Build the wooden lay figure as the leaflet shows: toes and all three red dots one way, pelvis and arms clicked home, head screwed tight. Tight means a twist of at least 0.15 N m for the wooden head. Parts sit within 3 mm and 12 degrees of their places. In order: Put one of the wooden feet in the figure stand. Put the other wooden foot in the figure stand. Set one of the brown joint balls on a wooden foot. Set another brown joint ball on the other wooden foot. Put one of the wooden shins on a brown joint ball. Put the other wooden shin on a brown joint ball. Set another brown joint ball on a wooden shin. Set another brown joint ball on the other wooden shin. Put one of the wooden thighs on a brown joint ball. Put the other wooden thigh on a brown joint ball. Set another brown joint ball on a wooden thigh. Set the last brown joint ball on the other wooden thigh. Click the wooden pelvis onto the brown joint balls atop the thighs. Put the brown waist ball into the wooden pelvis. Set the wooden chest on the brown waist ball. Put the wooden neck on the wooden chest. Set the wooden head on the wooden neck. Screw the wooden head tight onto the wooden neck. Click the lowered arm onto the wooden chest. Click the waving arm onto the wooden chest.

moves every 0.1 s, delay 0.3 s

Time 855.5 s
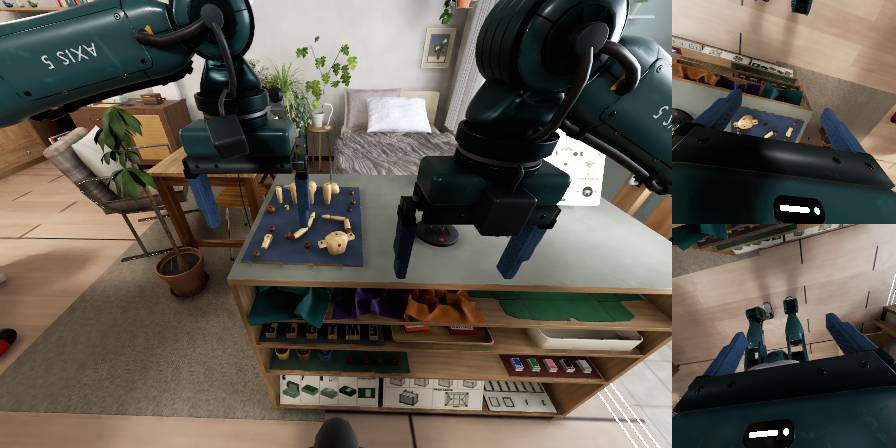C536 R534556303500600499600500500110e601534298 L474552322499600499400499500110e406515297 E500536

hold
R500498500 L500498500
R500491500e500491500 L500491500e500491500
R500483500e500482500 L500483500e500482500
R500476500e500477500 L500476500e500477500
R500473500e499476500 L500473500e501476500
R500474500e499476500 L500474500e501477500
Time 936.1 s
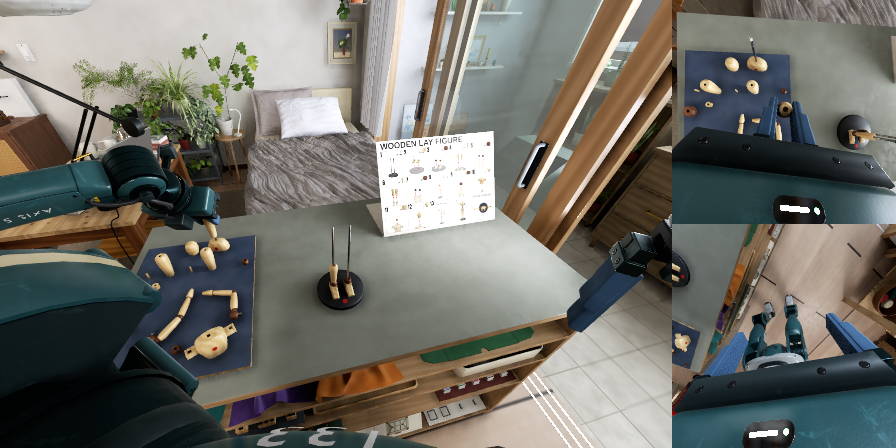C538 R567555276499600500586500449110e622533237 L435586363500582558600500500019e379538281 E531538

L555484495
L555486494e540502555
Re501500499 L556488494e547498551
L556490494
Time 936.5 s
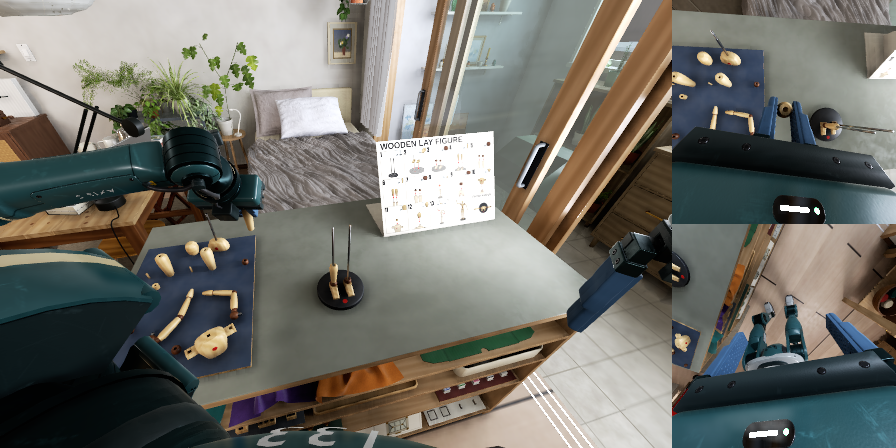C538 R567555276499600500586500449110e622533237 L458579360500582558600500500019e387540303 E531538

L556492495
L556494494
L553496494500501499500
L548498495e550496519
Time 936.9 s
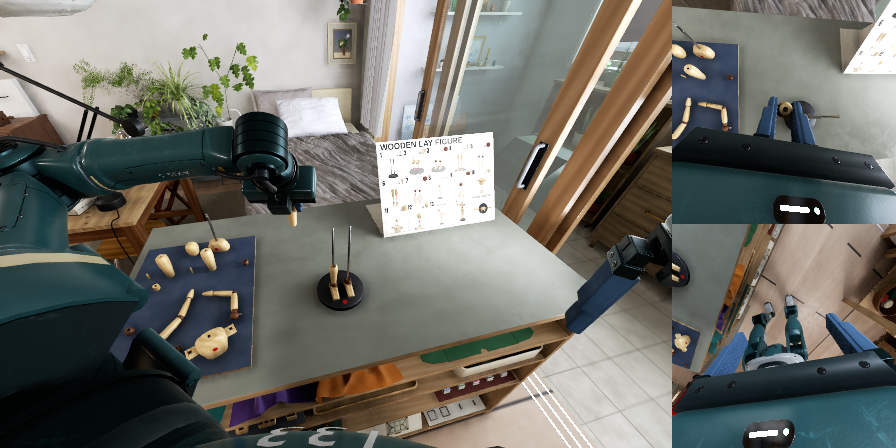C538 R567555276499600499586500449110e622533237 L481574358500582558600500500019e407540325 E531538

L534505496
L520510498
L508509499
hold
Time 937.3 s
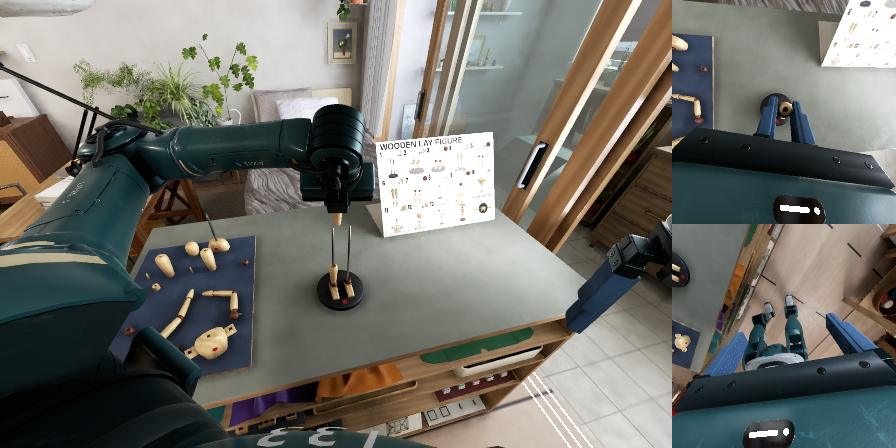C538 R567555276499600500586500449110e622533237 L503572356500582558600500500019e430539337 E531538

hold
hold
L500500501
L500500503
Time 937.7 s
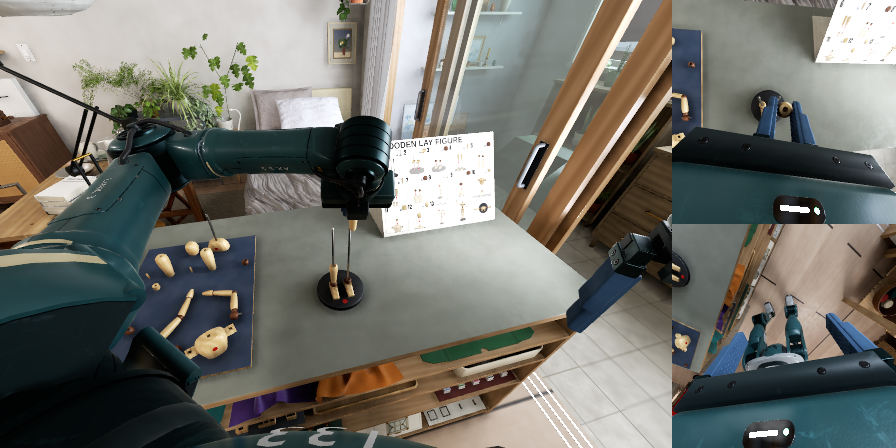C538 R567555276499600500586500449110e622533237 L509575355500582558600500499019e435540339 E531538

L499500504
L499501505
L499501506
L500501506
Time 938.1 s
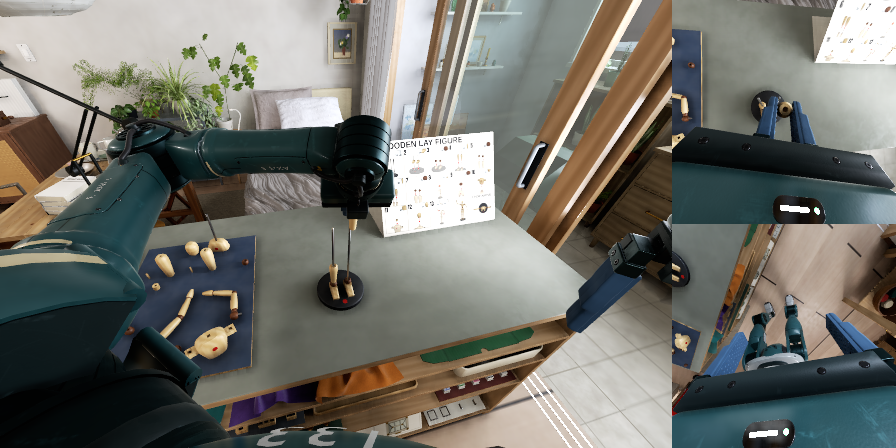C538 R567555276499600500586500449110e622533237 L508575356500582558600500499019e435540339 E531538

L500501506
L499501505
L499500505
L499500505
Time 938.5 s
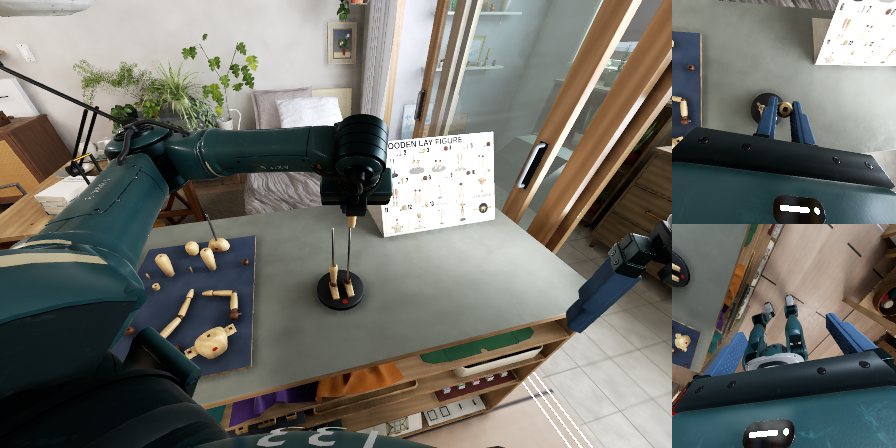C538 R567555276499600500586500449110e622533237 L508576358500582558600500499019e434540339 E531538

L499501506
L499502505
L500503504
L500504502
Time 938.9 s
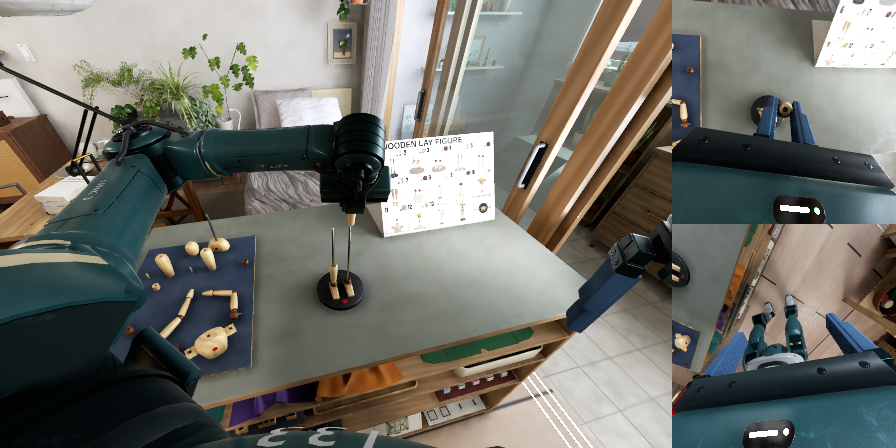C538 R567555276499600500586500449110e622533237 L508576361500582558600500499019e434541338 E531538

L500505501
L500505500
L500505500
L500506500
